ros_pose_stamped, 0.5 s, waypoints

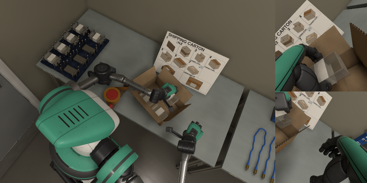R 431 -333 1059, 14 2 -99, 99 8 14, 62, tips 15 8 125, 21 86 125, 4 86 126, -13 86 122, -27 88 109. L 564 -121 974, 20 -2 -98, -97 11 -20, 51, tips 15 -12 124, 24 -77 125, 7 -77 125, -10 -43 56, -22 -42 51. Base. Camera -2 -267 2122, 35 24 -91, 69 -72 8
right_pose: {position: {x: 0.4311, y: -0.3331, z: 1.0590}, orientation: {x: 0.675, y: 0.735, z: 0.053, w: 0.047}}
right_gripper: {position: 0.0624}
right_thumb: {thumb_x: 0.0148, thumb_y: 0.0081, thumb_z: 0.1247}
right_index: {index_x: 0.0211, index_y: 0.0855, index_z: 0.1253}
right_middle: {middle_x: 0.0045, middle_y: 0.0856, middle_z: 0.1257}
right_ring: {ring_x: -0.0125, ring_y: 0.0861, ring_z: 0.1217}
right_little: {little_x: -0.0272, little_y: 0.0885, little_z: 0.1094}
left_pose: {position: {x: 0.5636, y: -0.1208, z: 0.9738}, orientation: {x: -0.664, y: 0.741, z: -0.074, w: 0.071}}
left_gripper: {position: 0.0506}
left_thumb: {thumb_x: 0.0150, thumb_y: -0.0117, thumb_z: 0.1243}
left_index: {index_x: 0.0239, index_y: -0.0773, index_z: 0.1253}
left_middle: {middle_x: 0.0066, middle_y: -0.0772, middle_z: 0.1252}
left_ring: {ring_x: -0.0097, ring_y: -0.0428, ring_z: 0.0559}
left_little: {little_x: -0.0218, little_y: -0.0419, little_z: 0.0505}
base: {forward: 0.0000, left: 0.0000, turn_left: 0.000}

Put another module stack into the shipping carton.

right_pose: {position: {x: 0.4309, y: -0.3329, z: 1.0592}, orientation: {x: 0.675, y: 0.735, z: 0.053, w: 0.047}}
right_gripper: {position: 0.0625}
right_thumb: {thumb_x: 0.0149, thumb_y: 0.0081, thumb_z: 0.1247}
right_index: {index_x: 0.0211, index_y: 0.0854, index_z: 0.1254}
right_middle: {middle_x: 0.0045, middle_y: 0.0858, middle_z: 0.1257}
right_ring: {ring_x: -0.0123, ring_y: 0.0858, ring_z: 0.1212}
right_little: {little_x: -0.0274, little_y: 0.0879, little_z: 0.1095}
left_pose: {position: {x: 0.5635, y: -0.1286, z: 0.9046}, orientation: {x: -0.663, y: 0.741, z: -0.078, w: 0.071}}
left_gripper: {position: 0.0362}
left_thumb: {thumb_x: 0.0163, thumb_y: -0.0304, thumb_z: 0.1223}
left_index: {index_x: 0.0234, index_y: -0.0705, index_z: 0.1243}
left_middle: {middle_x: 0.0061, middle_y: -0.0672, middle_z: 0.1233}
left_ring: {ring_x: -0.0100, ring_y: -0.0423, ring_z: 0.0558}
left_little: {little_x: -0.0215, little_y: -0.0419, little_z: 0.0504}
base: {forward: 0.0000, left: 0.0001, turn_left: 0.000}
